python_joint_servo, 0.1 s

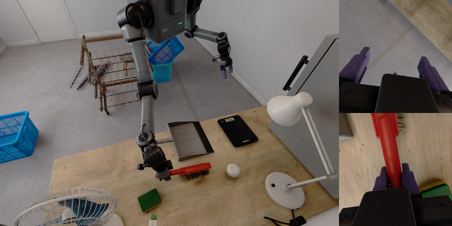R joints 26 11 49 61 -28 -89 -74, 495 -529 52, 14 18 -97, 80 -60 0, 26. L joints -28 29 16 121 -58 -53 65, 347 368 102, 43 0 -90, 0 -100 0, 94. Torso joints 643. Base. Camera 723 -775 851, -44 52 -73, 76 65 0
right.servo_j([0.449, 0.195, 0.856, 1.066, -0.488, -1.549, -1.289])
right.gripper.move(0.026)
left.servo_j([-0.488, 0.511, 0.288, 2.112, -1.007, -0.923, 1.141])
left.gripper.move(0.094)
torso.move(0.643)
base.move(0.000, 0.000, 0.000)

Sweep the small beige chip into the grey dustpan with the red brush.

right.servo_j([0.450, 0.192, 0.860, 1.070, -0.511, -1.571, -1.310])
right.gripper.move(0.001)
left.servo_j([-0.489, 0.511, 0.288, 2.113, -1.008, -0.923, 1.142])
